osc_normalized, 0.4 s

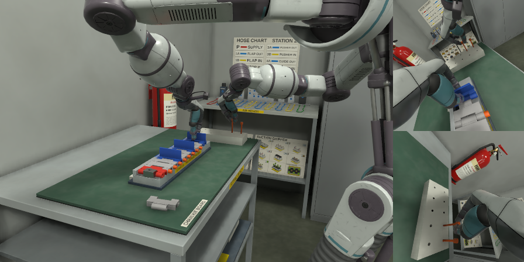R 653 -124 115, -1 -43 -90, 100 -2 0, 0, tips 21 43 153, 24 71 154, 8 54 88. L 600 132 89, 2 -4 -100, -59 81 -4, 3, tips 21 -42 153, 24 -75 155, 8 -55 80. Base. Camera -385 861 424, 78 -58 -25, -59 -80 2

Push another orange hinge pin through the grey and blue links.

[-0.062, 0.023, 0.279, 0.121, -0.052, -0.074, 1.00, 0.000, 0.000, 0.000, 0.000, 0.000, 0.000, 0.000, 0.000, -0.025, 0.001, 0.085, -0.005, 0.001, 0.002, 0.101, 0.85, 0.000, 0.000, 0.000, -0.004, -0.009, 0.000, 0.000, 0.001, 0.041, 0.000, 0.000, 0.000]
